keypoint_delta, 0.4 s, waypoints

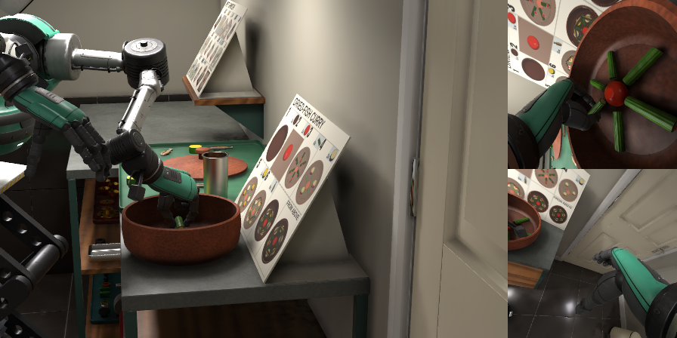R -289 334 1197, 1 100 0, 100 -1 -9, 96, tips 15 -12 123, 21 106 124, 4 106 125, -13 107 122, -28 104 102. L -153 546 1559, -7 89 44, -99 1 -16, 4, tips 16 -34 124, 16 -61 126, 6 -44 66, -10 -42 59, -21 -40 54. Base. Camera 582, 0 27 96, 100 0 0

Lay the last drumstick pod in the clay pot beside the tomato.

R500500500t500500500i500500500r500500500 L499513500496500499505500500t500501500i500499500m500500499r500500500l500500500
